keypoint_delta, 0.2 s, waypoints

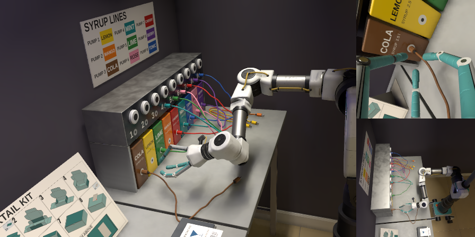R -126 701 1132, -79 46 39, 36 88 -30, 34, tips 0 -25 200, 20 11 199, -19 11 199. Base. Camera 1681, -4 41 91, 99 10 0

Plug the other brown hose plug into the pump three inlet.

R551430468545564516535530497t500502500i499499500m501499500 B500500500
